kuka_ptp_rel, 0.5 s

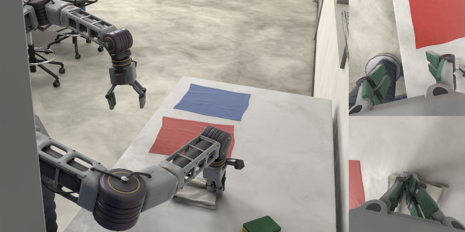R joints 68 57 -74 88 -98 66 80, 673 -313 29, 27 23 -93, -73 -59 -35, 7. L joints 111 36 -103 109 -79 77 -54, 521 52 190, 12 -8 -99, 81 -56 15, 95. Torso joints 377. Camera -47 -1269 889, 44 77 -46, 88 -47 5

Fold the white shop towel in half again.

R: PTP_REL {A1 5.26, A2 -10.39, A3 -4.07, A4 -11.53, A5 -1.65, A6 16.44, A7 0.06}
R: GRIP(7.3)
